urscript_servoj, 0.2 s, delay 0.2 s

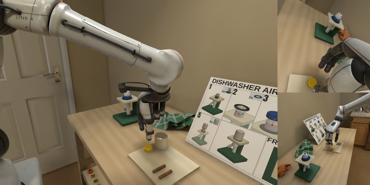R joints 26 13 102 15 85 -132, 550 -88 100, 0 1 -100, 40 91 1, 47, tips 21 32 177, 34 100 178, 9 100 178, -14 57 94, -31 56 84. Torso joints 430. Camera 220 -552 418, 52 81 -29, 84 -55 -2
servoj([0.4513, 0.2221, 1.7810, 0.2619, 1.4872, -2.3008])
rq_move(168)
set_thumb([0.021, 0.032, 0.177])
set_index([0.034, 0.100, 0.178])
set_middle([0.009, 0.100, 0.178])
set_ring([-0.014, 0.057, 0.094])
set_little([-0.031, 0.056, 0.084])
set_torso([0.430])

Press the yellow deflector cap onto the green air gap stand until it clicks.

servoj([0.4458, 0.2416, 1.7881, 0.2704, 1.4564, -2.3006])
rq_move(167)
set_middle([0.009, 0.101, 0.178])
set_ring([-0.014, 0.057, 0.093])
set_little([-0.030, 0.056, 0.084])
